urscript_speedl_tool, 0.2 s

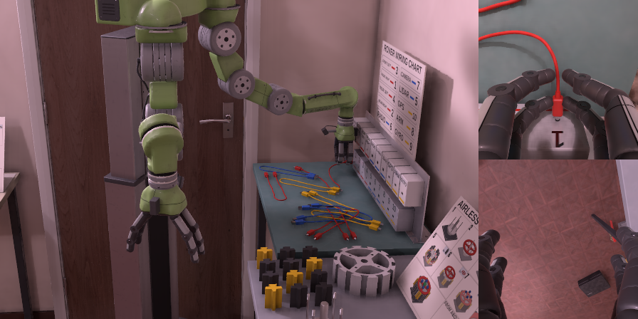R -153 653 1142, 0 100 0, 96 0 -29, 126, tips 18 -74 147, 18 74 147, -18 74 147, -18 -74 147. L 411 864 2201, 0 100 1, -7 -1 100, 6, tips 18 11 147, 18 -11 146, -18 -12 147, -18 12 147. Base. Camera 918, 0 37 93, 100 -1 0

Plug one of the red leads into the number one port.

speedl(in_tool([0.000, 0.000, 0.000, 0.00, 0.00, 0.00]), a=5) # right
rq_move(0) # right
set_thumb([0.000, 0.000, 0.000]) # right
set_index([0.000, 0.000, 0.000]) # right
set_middle([0.000, 0.000, 0.000]) # right
set_ring([0.000, 0.000, 0.000]) # right
speedl(in_tool([-0.010, -0.002, 0.002, 0.00, 0.00, 0.00]), a=5) # left
rq_move(242) # left
set_thumb([0.000, 0.000, 0.000]) # left
set_index([0.000, 0.000, 0.000]) # left
set_middle([0.000, 0.000, 0.000]) # left
set_ring([0.000, 0.000, 0.000]) # left
set_base([0.000, 0.000, 0.00])
